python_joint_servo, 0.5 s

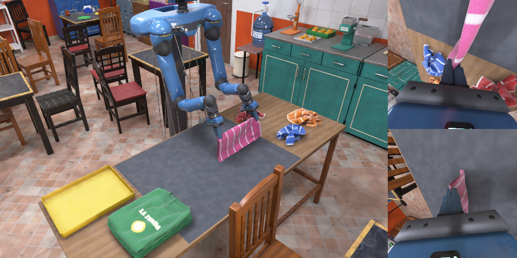R joints 1 18 102 0 -98 -91, 606 -223 972, 38 0 -93, -93 0 -38, 2. L joints -20 23 91 -22 -98 108, 610 107 959, 36 26 -90, -93 -1 -38, 6. Torso joints 720. Base. Camera 1609 -1225 1981, -65 52 -56, 65 76 -3
right.servo_j([0.016, 0.321, 1.776, 0.006, -1.711, -1.585])
right.gripper.move(0.002)
left.servo_j([-0.353, 0.398, 1.593, -0.377, -1.710, 1.883])
left.gripper.move(0.006)
torso.move(0.720)
base.move(0.000, 0.000, 0.000)

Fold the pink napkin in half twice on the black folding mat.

right.servo_j([0.019, 0.125, 1.873, 0.007, -1.564, -1.590])
left.servo_j([-0.390, 0.226, 1.688, -0.395, -1.603, 1.950])
